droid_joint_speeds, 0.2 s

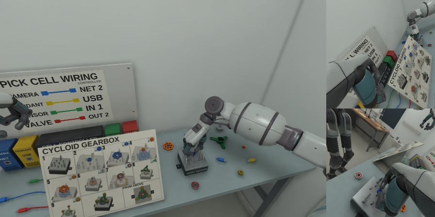R joints 36 64 -31 98 102 -80 -75, 544 -390 943, 0 0 -100, -5 100 0, 3, tips 24 40 134, 27 71 136, 9 56 78. L joints 109 63 -90 111 98 -59 -2, 643 217 1228, 0 0 -100, -65 76 0, 8, tips 24 -38 133, 26 -79 136, 9 -54 93. Torso joints 553. Base. Camera 129 -38 1553, 75 -35 -56, -42 -91 0

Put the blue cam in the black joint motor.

[0.00, -0.01, 0.00, 0.00, -0.01, 0.00, 0.01, 1.00, 0.000, 0.000, 0.000, 0.000, -0.002, -0.006, 0.000, 0.000, 0.000, 0.00, 0.00, 0.00, 0.01, 0.00, 0.00, 0.00, 0.93, 0.000, 0.000, 0.000, 0.000, 0.000, 0.000, 0.000, 0.000, 0.000, 0.000, 0.000, 0.000, 0.00]
